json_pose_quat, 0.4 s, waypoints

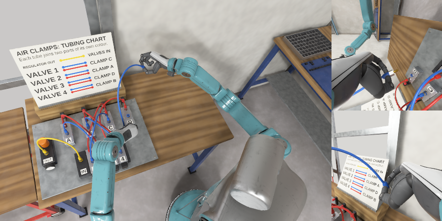R 746 -67 336, 42 60 -68, 91 -22 36, 2, tips 19 34 106, 19 57 107, 7 45 62. L 594 162 259, 66 -21 -72, 31 95 0, 1, tips 18 -35 106, 20 -58 108, 7 -46 62. Base. Camera 253 393 1125, 28 -42 -86, -69 -71 12
{"right": {"position": [0.746, -0.067, 0.336], "rotation": [0.091, -0.678, -0.617, -0.389], "gripper": 0.002, "thumb": [0.019, 0.034, 0.106], "index": [0.019, 0.057, 0.107], "middle": [0.007, 0.045, 0.062]}, "left": {"position": [0.594, 0.162, 0.259], "rotation": [0.372, 0.143, 0.915, -0.059], "gripper": 0.001, "thumb": [0.018, -0.035, 0.106], "index": [0.020, -0.058, 0.108], "middle": [0.007, -0.046, 0.062]}, "base": [0.000, 0.000, 0.000]}

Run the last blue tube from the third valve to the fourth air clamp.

{"right": {"position": [0.746, -0.067, 0.335], "gripper": 0.000, "thumb": [0.020, 0.042, 0.103], "index": [0.020, 0.049, 0.101]}, "left": {"gripper": 0.000, "thumb": [0.019, -0.043, 0.102], "index": [0.020, -0.050, 0.103], "middle": [0.007, -0.046, 0.063]}, "base": [-0.045, 0.015, -0.007]}
